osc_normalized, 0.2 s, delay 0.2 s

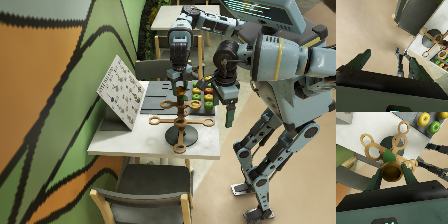R 489 -40 1023, 0 0 -100, -92 -39 0, 53. L 435 350 1176, 0 0 -100, 0 -100 0, 110. Base. Camera 726 1023 1749, -12 -78 -61, -98 20 -5

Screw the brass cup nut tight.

[0.000, 0.000, 0.000, 0.000, 0.000, 0.000, -0.16, 0.000, 0.000, 0.000, 0.000, 0.000, 0.000, -1.00, 0.000, 0.000, 0.000]
